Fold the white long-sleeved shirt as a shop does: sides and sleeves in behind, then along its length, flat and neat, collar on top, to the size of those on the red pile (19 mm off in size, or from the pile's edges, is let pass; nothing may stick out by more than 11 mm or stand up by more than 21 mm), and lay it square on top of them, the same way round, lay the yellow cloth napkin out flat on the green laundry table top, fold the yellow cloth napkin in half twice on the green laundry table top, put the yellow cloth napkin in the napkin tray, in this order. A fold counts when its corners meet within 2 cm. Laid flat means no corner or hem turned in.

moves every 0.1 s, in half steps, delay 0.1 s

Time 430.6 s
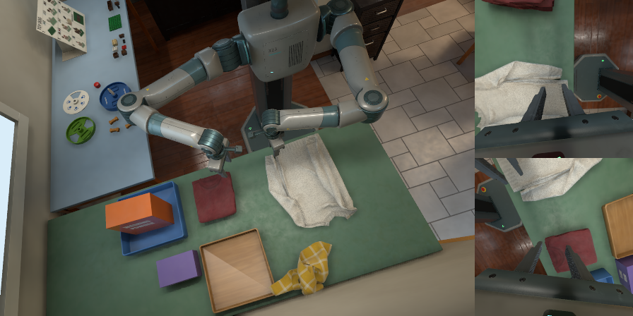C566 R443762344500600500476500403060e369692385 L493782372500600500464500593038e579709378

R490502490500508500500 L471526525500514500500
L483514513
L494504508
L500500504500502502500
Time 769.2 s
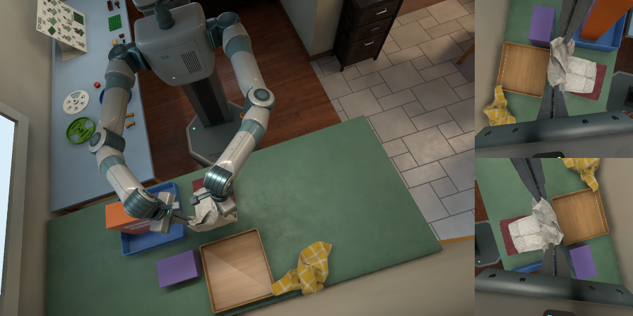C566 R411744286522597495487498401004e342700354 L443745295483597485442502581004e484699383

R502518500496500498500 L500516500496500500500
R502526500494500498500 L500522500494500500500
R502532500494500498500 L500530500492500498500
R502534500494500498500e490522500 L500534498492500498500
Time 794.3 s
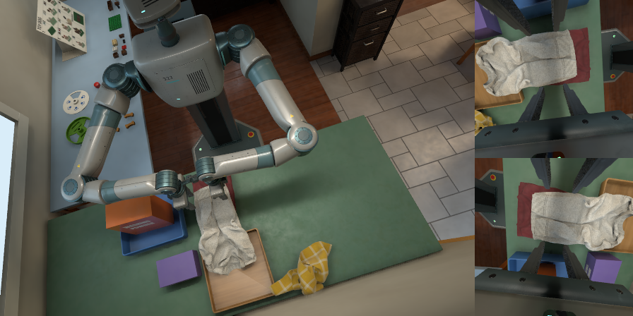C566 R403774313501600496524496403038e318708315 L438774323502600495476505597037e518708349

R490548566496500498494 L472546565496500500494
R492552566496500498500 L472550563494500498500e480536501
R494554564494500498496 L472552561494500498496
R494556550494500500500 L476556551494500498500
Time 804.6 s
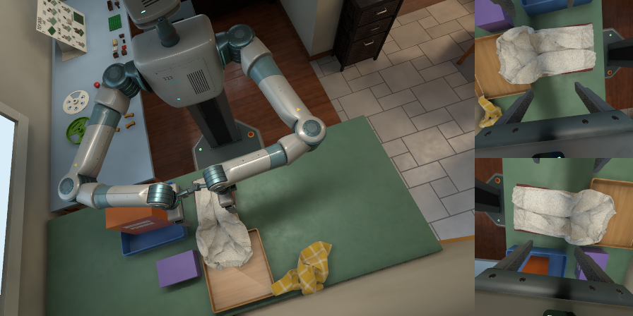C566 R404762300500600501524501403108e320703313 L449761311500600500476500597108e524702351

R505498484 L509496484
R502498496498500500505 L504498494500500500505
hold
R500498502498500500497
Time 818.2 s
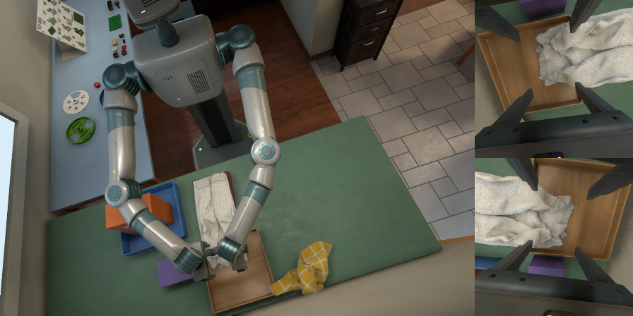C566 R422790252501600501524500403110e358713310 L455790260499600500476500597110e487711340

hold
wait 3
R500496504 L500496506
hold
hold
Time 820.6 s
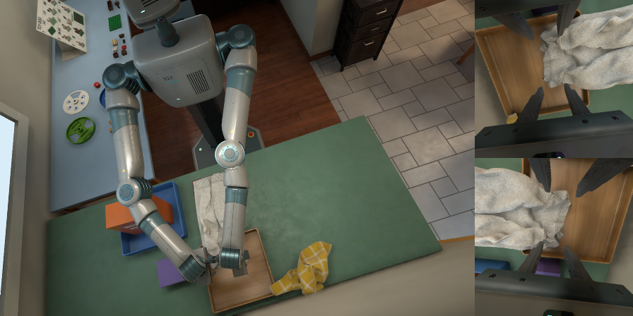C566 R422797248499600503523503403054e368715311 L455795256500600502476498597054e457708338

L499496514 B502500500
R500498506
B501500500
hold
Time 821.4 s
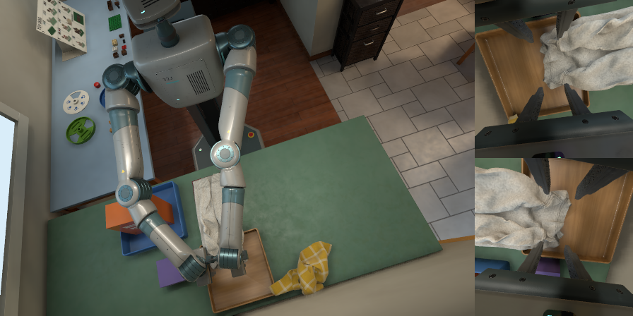C566 R422797248499600503523503403054e367715311 L454795256499600502477498597054e453707338

hold
L502496510500500500500
hold
L498496510
L492494510500502502500
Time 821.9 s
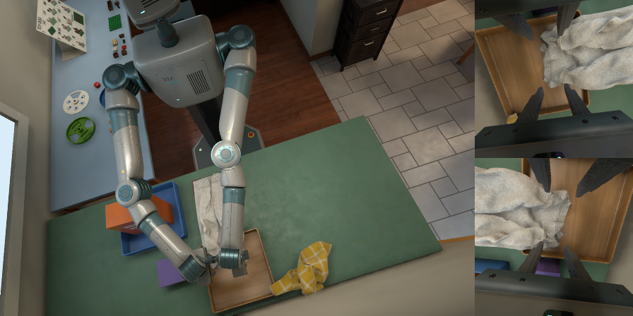C566 R422797248499600503523503403054e367715311 L455795256500600502476498597054e454708338

L492494512502500502500e548510496
L493494514e566512494
L497492518502500502500e576514495
L499490524504500502500
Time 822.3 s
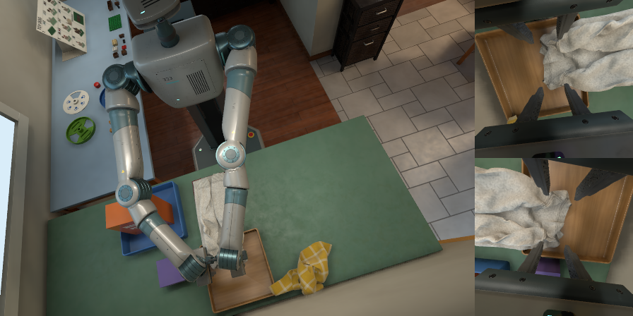C566 R422797248499600503523503403054e367715311 L453795256499600503476497597054e459709338

L497490530
L497488534
L501486536502500500500
L501484536
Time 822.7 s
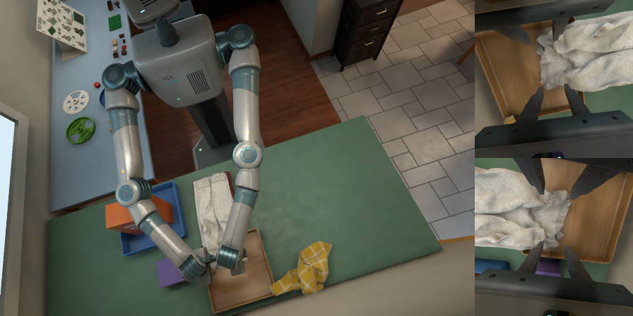C566 R422797248499600503523503403054e368715311 L453794259499600505476495597054e474711338

L501484532
L503486530
L503488526502500500500
L501492520
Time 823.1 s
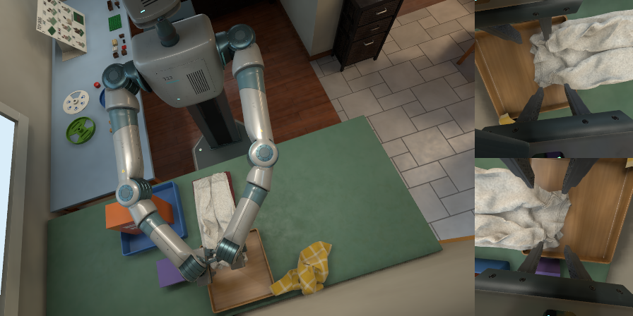C566 R422797248499600503523503403054e368715311 L453792264499600505476495597054e486713339

hold
hold
hold
R498496506500500500503
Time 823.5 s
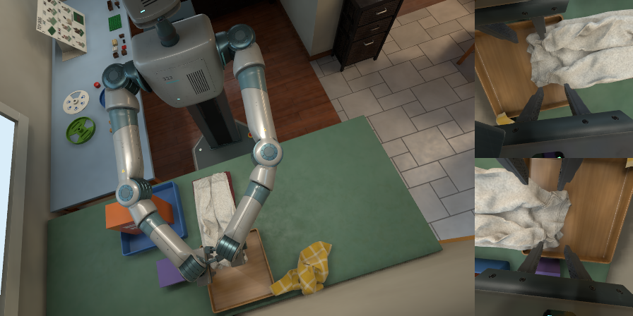C566 R422797248499600503523503403054e368715311 L453791266499600506476494597054e488713340

R498494512
R495490520502500500493
R491486530
R486484540504500500497
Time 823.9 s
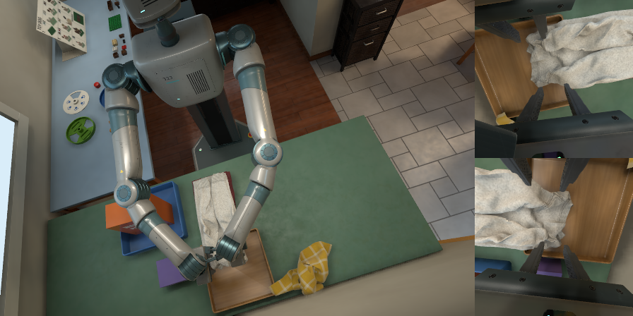C566 R422796250499600503524503403050e366715311 L453791266499600506476494597054e488713340

R486480546504500500500
R488478546506500500500
R493480538
R495484528504500500500
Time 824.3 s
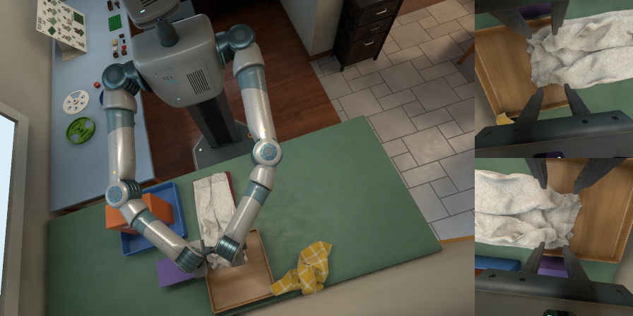C566 R419793257499600505524505403047e357715310 L453791266499600506476494597054e488713340

R497490518
R498494510502500500503
hold
R500498504500500500496
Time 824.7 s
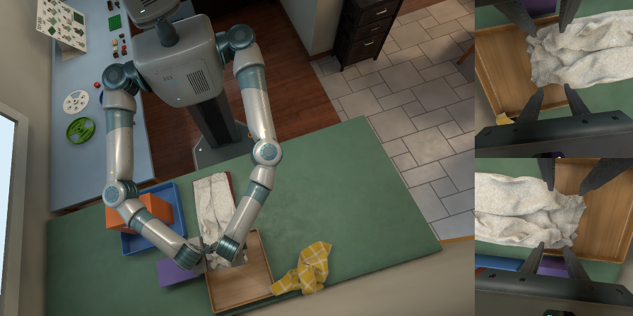C566 R419792259499600507524507403050e355715310 L453791266499600506476494597054e488713340

hold
hold
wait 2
B503500500
B512501499
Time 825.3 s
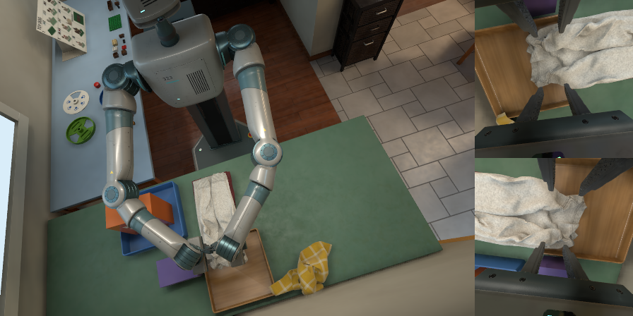C566 R419792259499600507524507403046e354715310 L453791266499600506476494597054e488713340

B522501498
B526501498
B523501499
B514501499
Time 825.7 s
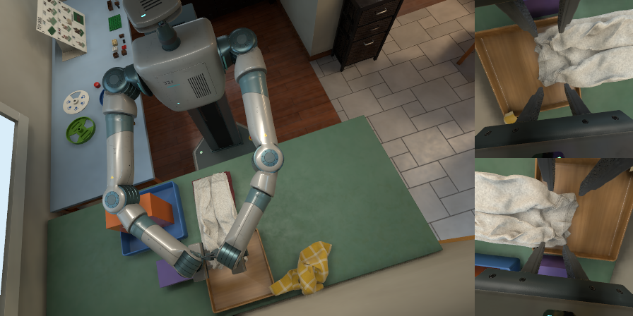C566 R420792252499600507523507403046e357715303 L455791258499600506477494597054e489713332

hold
hold
hold
R502500500
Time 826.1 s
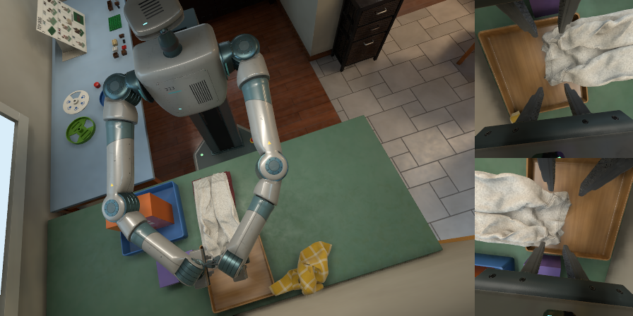C566 R421791249499600507523507403046e356715299 L456791255499600506477494597054e492713328

hold
hold
hold
hold
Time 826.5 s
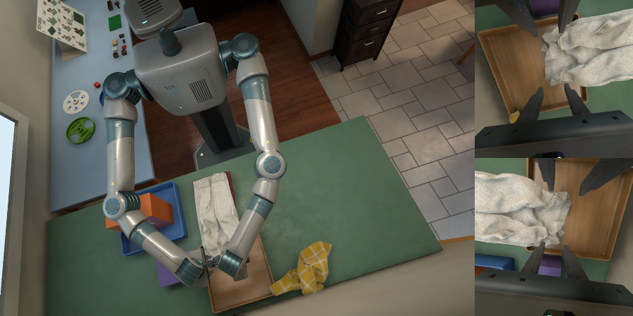C566 R421792248499600507523507403046e357715300 L456791255499600506477493597054e490713328

hold
hold
hold
hold
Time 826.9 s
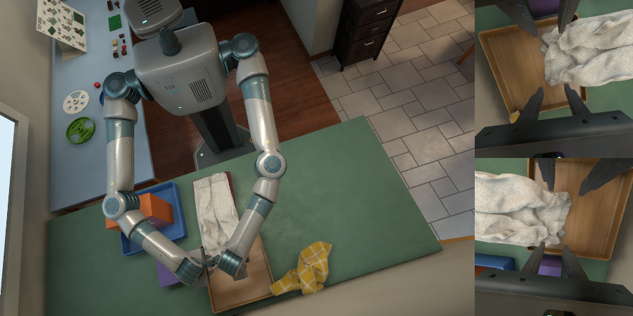C566 R421792249499600507523507403046e357715300 L456791255499600506477494597054e491713328

R502502502 L502502504
R502506504 L502506504500500500497
R504514502502500500500 L504516502502500500507
R506520502 L504524502
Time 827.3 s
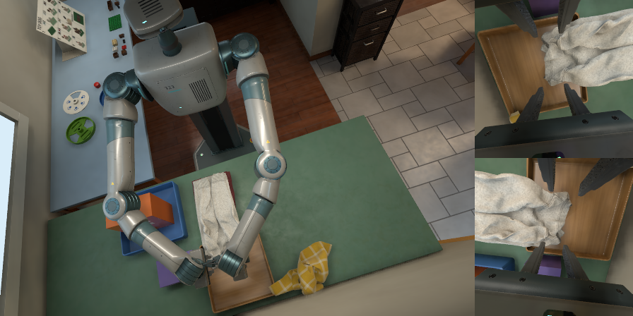C566 R421792248499600507523507403046e357715300 L456792255499600506477494597051e491713329

R506526500504498502500 L502530502504498502500
R506530500 L504532504502498502496
R506532502504498502500 L502532506502498502500
R504532504502500500503 L502534506502500500500
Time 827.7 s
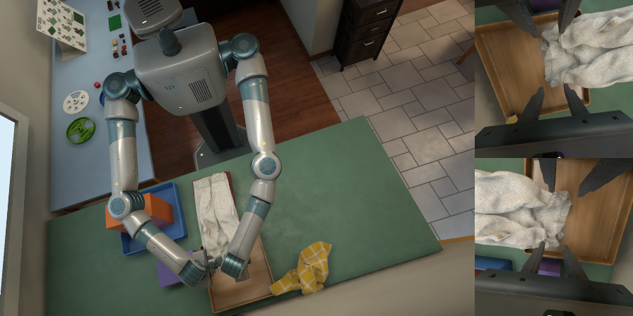C566 R422797248498600509524509403046e361717300 L456797254498600509476491597047e486715328

R502530504502500500500 L500532506502500500500
R498530502 L502530506
R498524500500500500496 L502524506
R500518502 L502516506498500500503
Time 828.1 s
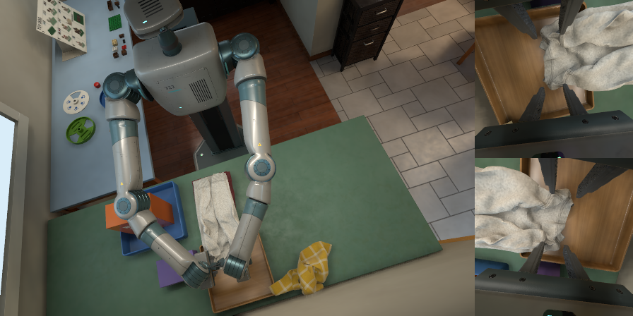C566 R423803248498599511524511403049e365720301 L456803255498599510476490597047e481717329

hold
L500500506
L502498506500500500496
hold
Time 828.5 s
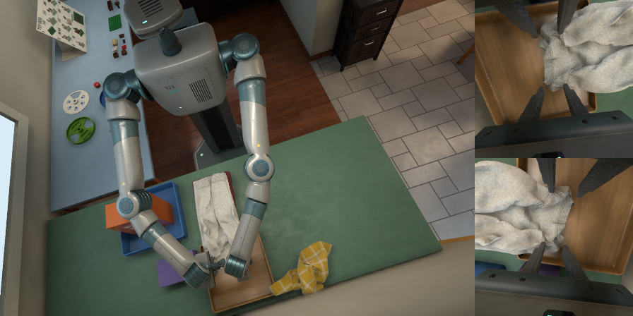C566 R423805248498599511524511403045e366721302 L456805255498600509476490597050e480719329

hold
hold
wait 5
L502496508
hold
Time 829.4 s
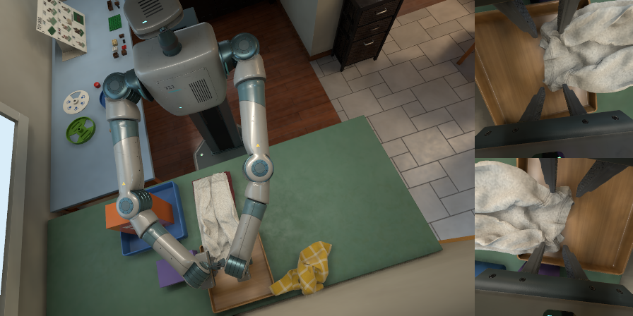C566 R422805248498599510524511403045e366721302 L456806255498599510476490597046e480719329

hold
hold
R500500504 L500498506
R500508504 L500506508
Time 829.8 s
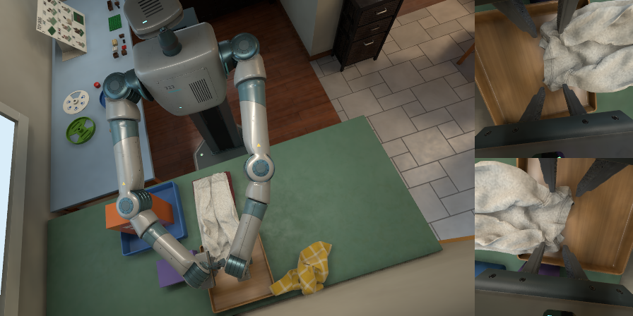C566 R423805248498599510524511403045e366721302 L457806255498600510476490597046e480719329

R500516504 L500514508
R500522506 L500522508
R500524506 L500524508
R500520506 L500518510
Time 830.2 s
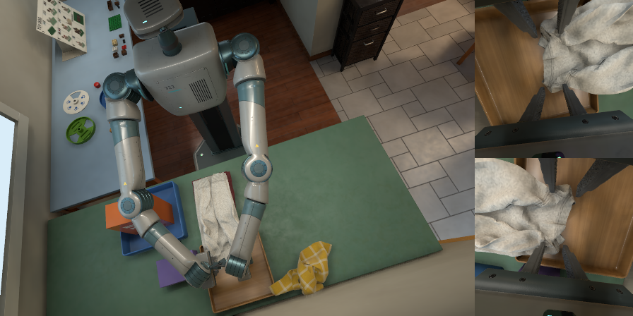C566 R423808248498599511524511403045e366723302 L456809255498599510476490597046e479720329

R498512504 L500510510
R500506504 L502506508
L502504508
hold
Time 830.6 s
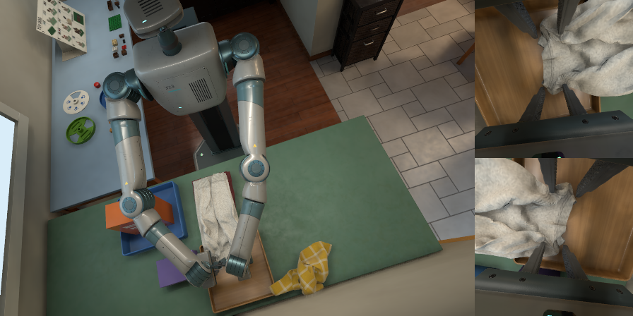C566 R423810248498599510524510403045e367724303 L456810255498600509476490597046e476720329

R500504504500500500494 L502502508500500500495
hold
R498504506500500500493 L500502510500500500490
R498504508 L500500510500500500490
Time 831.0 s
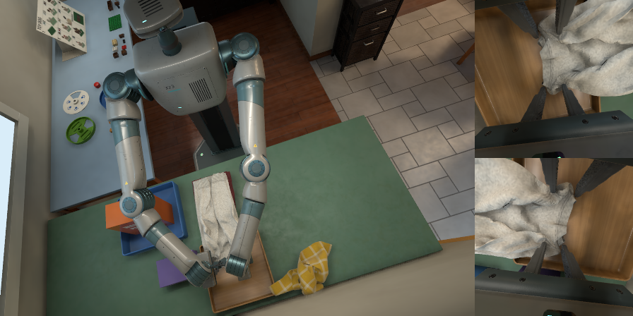C566 R423810248498599510524510403035e367724303 L456810255498600509476490597033e477721329

R498502508500500500492 L500500510500500500497
R498502508 L500502510
R498502506500500500495 L502502510500500500493
R498502506 L502502510
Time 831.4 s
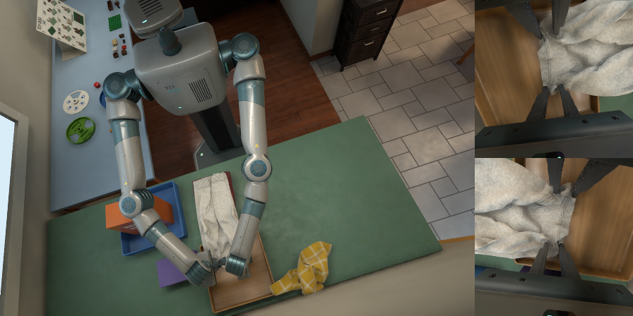C566 R422810249498599510524510403024e366724303 L456810256498599510476490597024e478721330

R498504506500500500495 L502502508500500500495
L502502510
R498504506500500500493 L500502508500500500493
R498502508 L500502508
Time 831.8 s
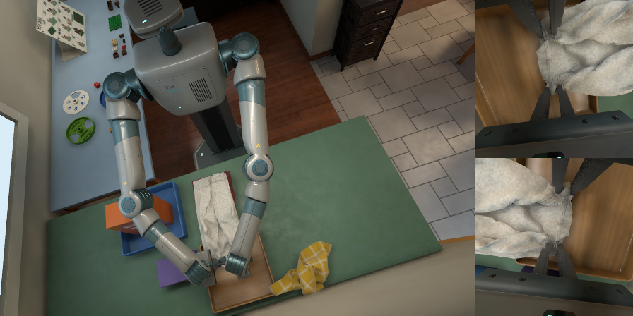C566 R422810250498599510524511404015e366724303 L456810257497599510476490597014e480721330

R498504508500502500494 L500502508498500500495
hold
R498504506500500500496 L502502508500500500496
R498502506 L502502508
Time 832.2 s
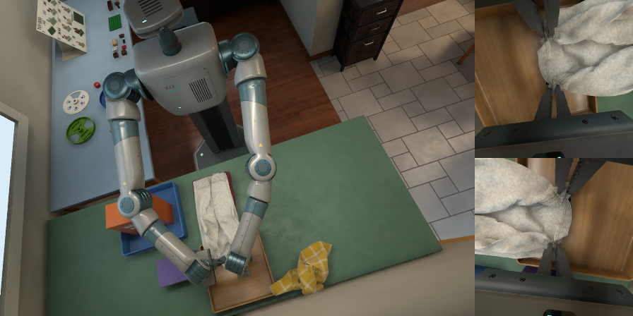C566 R422810250498599510523511403007e365724303 L456810257497600509477490597007e482722330

R498504506 L500502508
R498504506 L500502510
R498502508
hold
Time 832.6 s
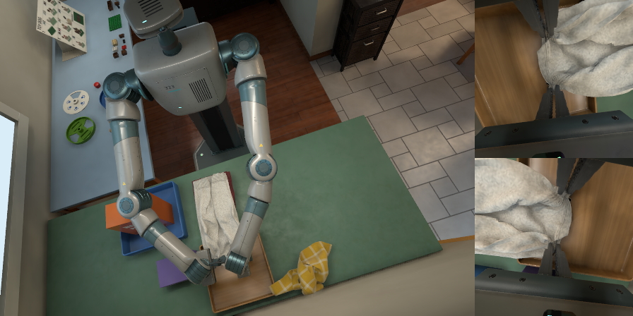C566 R422810251498599510524510403007e364724303 L456810258497599510476490597007e483722330

hold
R498504504
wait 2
R498498504 L502496506500500498500
R500490502 L502488506
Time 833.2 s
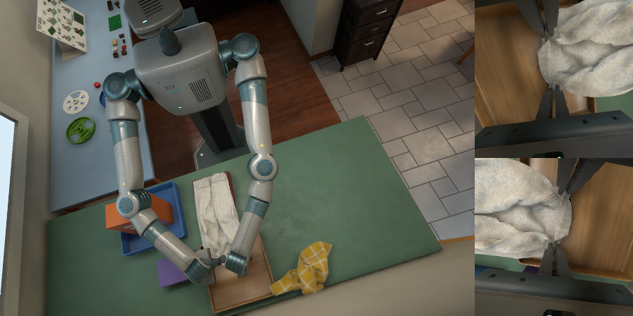C566 R422810251498599510524510403007e363724303 L456810258497599510476490597007e483722330

R500478502500502502500 L502474506
R500464504 L502458506500498498500
R500452506 L502448508498498498500
R500448508498500500490 L500444508
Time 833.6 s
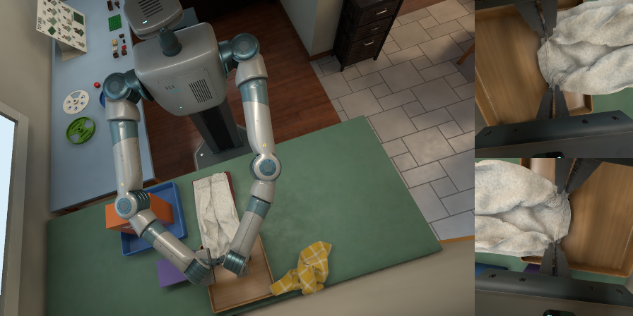C566 R422806251497599510523511403006e363723302 L456806258498600510476490596007e486721330

R500446510 L497446514498500500500
R498448512 L497448516
R496448512500500500500 L497448518
R495448514498500500500 L497448516498500500500
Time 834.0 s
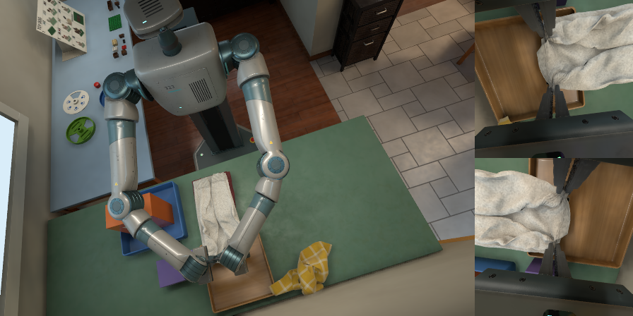C566 R422797252497600509523509403005e358720301 L455796260499600508476492597007e493719331

R495446516 L497448516
R497446516 L497448516
R497448518500500500500 L495448520500500500500e518476497
R495450520498500500500e484476493 L495448522498500500500
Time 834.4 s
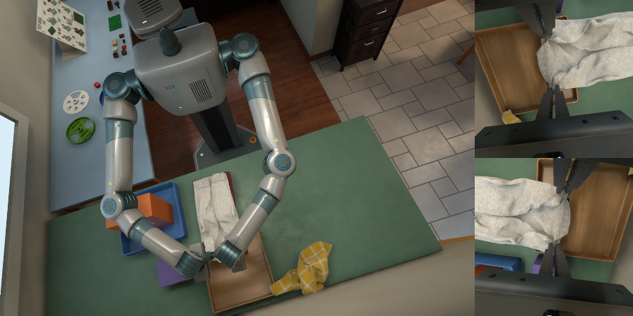C566 R421788254498600508523508403005e354716300 L455788262499600507476493597007e498716331

R495450524 L497448524
R495448526 L497446526
R495450526498500500500 L497448528498500500500
R495452526 L495450530
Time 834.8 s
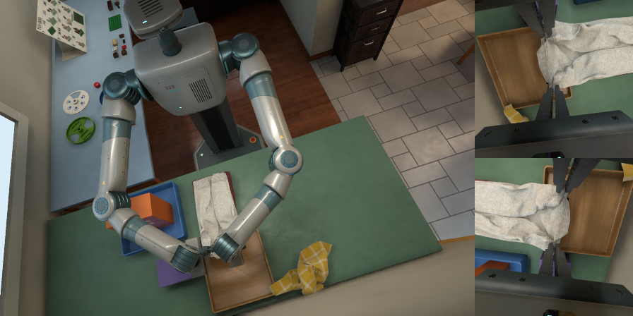C566 R420778258498600506523506403005e348712299 L454778266499600506476494597007e505711331

R495452528 L495454530
R493454530498500498500 L493456528500500500500
R493454532 L493460528498500500500
R493456532 L491460528
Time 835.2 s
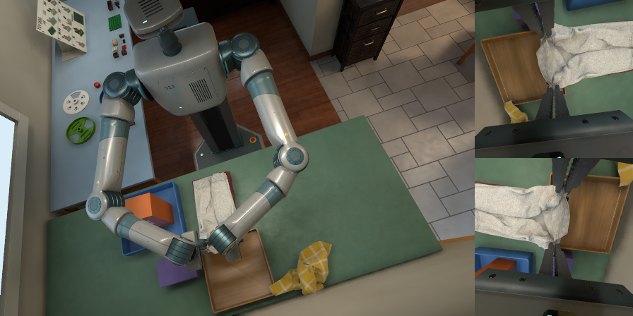C566 R419771262498600505523505403005e345709299 L453771271500600505476495597007e508709332

R491458534498500500500 L491460532498500500500
R491462536 L491460536498500500500
R491462538496500500500 L493462538496500498500
R492462540 L492464540
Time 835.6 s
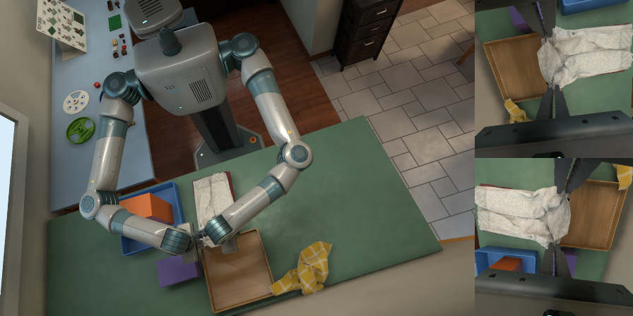C566 R418765268499600503523503403005e341707299 L451764276500600503476497597007e512707333

R494462542498500500500 L492464544498500500500
R494466544498500500500 L490464546498500500500e520476503
R492468546498500500500e482484501 L490466546498500500500e522462503
R490470548498500500500e478472499 L492466546498500500500
